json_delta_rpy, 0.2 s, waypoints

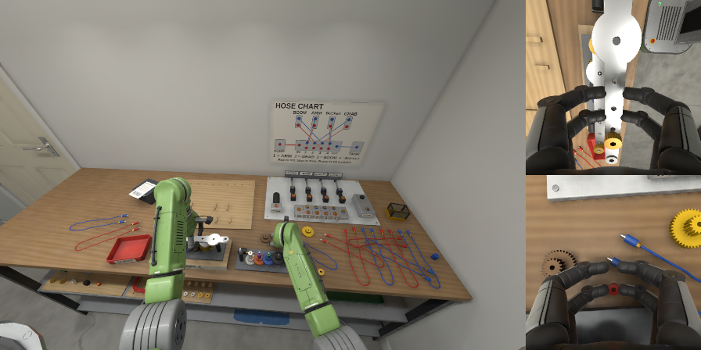R 579 -75 9, 44 -3 -90, -7 -100 0, 9, tips 19 -13 130, 18 12 131, -18 14 131, -18 -14 131. L 483 271 158, 0 0 -100, -100 -1 0, 18, tips 18 18 129, 18 -16 130, -18 -16 130, -18 17 130. Base. Camera 119 4 778, 77 3 -63, 3 -100 0

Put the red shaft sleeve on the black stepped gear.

{"right": {"position": {"x": 1.2, "y": 0.4, "z": 19.2}, "rotation": {"roll": 0.0, "pitch": -0.1, "yaw": 0.0}, "thumb": {"thumb_x": 0.0, "thumb_y": -0.6, "thumb_z": 0.0}, "index": {"index_x": 0.0, "index_y": 0.4, "index_z": 0.2}, "middle": {"middle_x": 0.0, "middle_y": -3.2, "middle_z": -0.6}, "ring": {"ring_x": 0.0, "ring_y": 3.3, "ring_z": -0.5}}, "left": {"position": {"x": 0.1, "y": -0.1, "z": 0.6}, "grip": 0.02, "thumb": {"thumb_x": 0.0, "thumb_y": -12.3, "thumb_z": -7.3}, "index": {"index_x": -7.0, "index_y": 21.0, "index_z": -13.0}, "middle": {"middle_x": -7.0, "middle_y": 21.0, "middle_z": -13.0}, "ring": {"ring_x": -7.0, "ring_y": -21.0, "ring_z": -12.0}}, "base": {"forward": 0.1, "left": 0.1, "turn_left": 0.0}}
